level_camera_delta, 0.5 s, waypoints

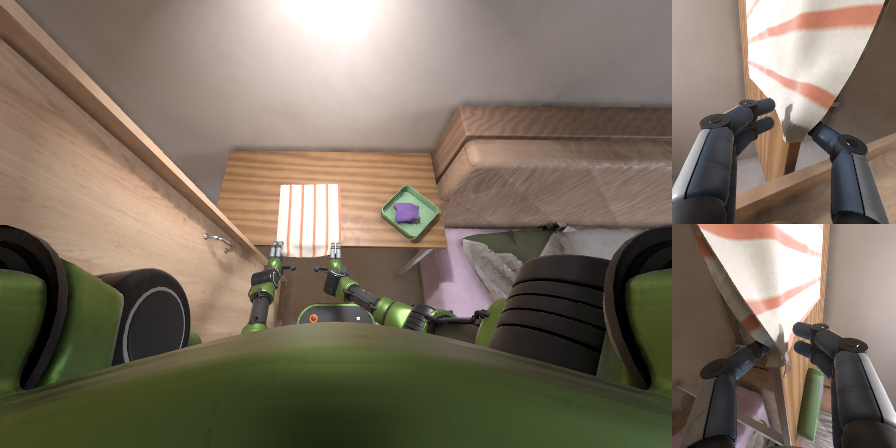R -1 991 323, 0 41 91, 0 -91 41, 20, tips 0 -19 145, 12 18 147, -12 18 147. L -244 987 327, 0 41 91, 0 91 -41, 20, tips 0 19 146, 12 -18 146, -12 -18 147. Base. Head 0 66. Camera 1789, 0 91 41, 100 0 0

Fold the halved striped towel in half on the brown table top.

R501500482500500500501t500499500i500501500m500500500 L501500481500500500501t500500500i500499500m500499500 B500500500 E500500
